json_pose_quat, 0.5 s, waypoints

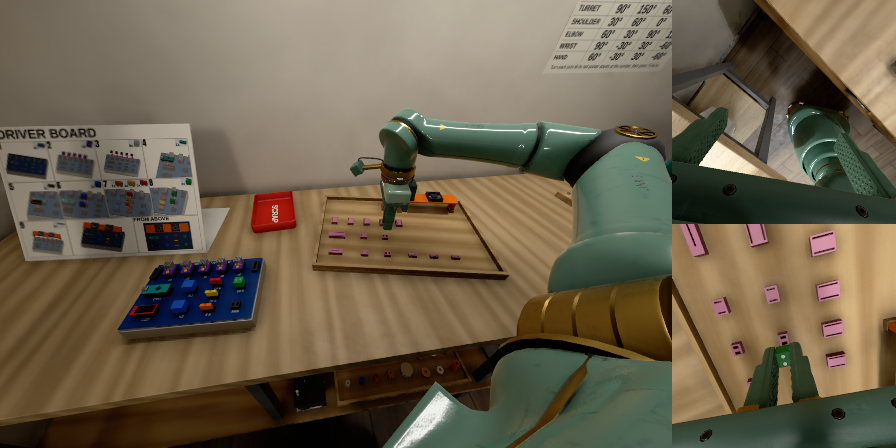R 441 -413 64, 0 0 -100, 75 -66 0, 13. L 451 359 237, 0 0 -100, 0 -100 0, 110. Base. Head -38 40. Camera 181 -52 415, 61 -47 -64, -61 -79 0
{"right": {"position": [0.441, -0.413, 0.064], "rotation": [0.001, 0.911, 0.412, 0.001], "gripper": 0.013}, "left": {"position": [0.451, 0.359, 0.237], "rotation": [0.000, 1.000, 0.001, 0.000], "gripper": 0.110}, "base": [0.000, 0.000, 0.000], "head": [-0.657, 0.696]}

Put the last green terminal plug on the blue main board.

{"right": {"position": [0.442, -0.397, 0.088], "rotation": [0.001, 0.909, 0.416, 0.001], "gripper": 0.000}, "left": {"position": [0.452, 0.359, 0.237]}}
